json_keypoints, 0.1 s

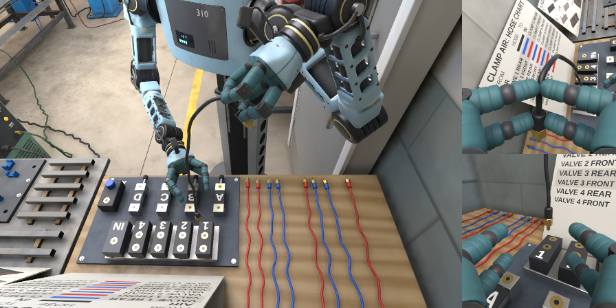R 413 157 982, 54 84 -4, 84 -54 0, 60, tips 19 -39 131, 19 38 131, -19 38 131, -19 -38 131. L 420 299 1317, 76 -39 -51, -63 -62 -47, 0, tips 18 8 108, 19 -7 108, -19 -11 108, -19 12 108. Base. Camera 670 483 1591, -52 -38 -77, -53 84 -6
{"right": {"points": [347.9, 56.4, 986.3, 378.9, 179.0, 981.9, 446.4, 135.7, 982.1], "thumb": [18.6, -38.6, 131.3], "index": [18.6, 37.9, 131.1], "middle": [-18.6, 37.7, 131.0], "ring": [-18.6, -38.0, 131.0]}, "left": {"points": [328.4, 346.1, 1379.1, 413.6, 292.8, 1312.6, 426.2, 305.2, 1322.0], "thumb": [18.4, 7.8, 108.1], "index": [18.6, -7.2, 108.0], "middle": [-18.6, -11.4, 107.7], "ring": [-18.6, 11.6, 107.8]}, "base": [0.0, 0.0, 0.000]}

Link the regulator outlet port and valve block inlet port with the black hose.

{"right": {"points": [348.0, 56.4, 986.2, 378.8, 179.1, 981.9, 446.6, 135.6, 982.1], "thumb": [18.6, -38.6, 130.6], "index": [18.6, 38.3, 131.1], "ring": [-18.6, -38.3, 131.1]}, "left": {"points": [328.4, 346.1, 1379.1, 413.5, 292.8, 1312.8, 426.2, 305.1, 1322.1], "thumb": [18.2, 0.4, 102.5], "index": [18.6, 3.3, 99.8], "middle": [-18.6, -0.2, 99.8], "ring": [-18.6, 0.2, 99.8]}}
